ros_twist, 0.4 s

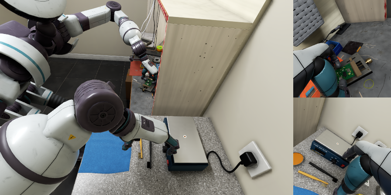R 632 -457 225, 0 0 -100, 100 0 0, 119, tips 21 -14 152, 30 130 154, 6 130 155. L 683 143 20, -1 -4 -100, -88 48 -1, 23, tips 24 -28 133, 25 -88 135, 9 -55 80. Camera 590 -657 647, 7 71 -70, 100 -3 8

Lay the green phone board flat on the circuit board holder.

right_twist: {linear: {x: 0.000, y: 0.000, z: 0.000}, angular: {x: 0.00, y: 0.00, z: 0.00}}
right_gripper: {position: 0.119}
right_thumb: {thumb_x: 0.000, thumb_y: 0.000, thumb_z: 0.000}
right_index: {index_x: 0.000, index_y: 0.000, index_z: 0.000}
right_middle: {middle_x: 0.000, middle_y: 0.000, middle_z: 0.000}
left_twist: {linear: {x: -0.001, y: 0.001, z: -0.011}, angular: {x: 0.00, y: 0.00, z: 0.00}}
left_gripper: {position: 0.018}
left_thumb: {thumb_x: 0.000, thumb_y: -0.003, thumb_z: 0.000}
left_index: {index_x: 0.001, index_y: 0.003, index_z: 0.000}
left_middle: {middle_x: 0.000, middle_y: 0.000, middle_z: 0.000}
